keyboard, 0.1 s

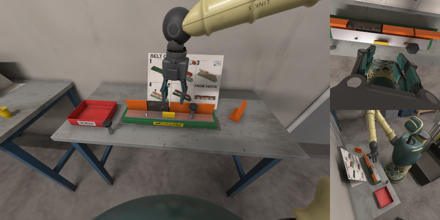R 35 284 403, -1 100 0, 97 1 -26, 57. Camera 1285, 0 66 75, 100 0 0

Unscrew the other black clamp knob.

> d10 f2 w1 e8
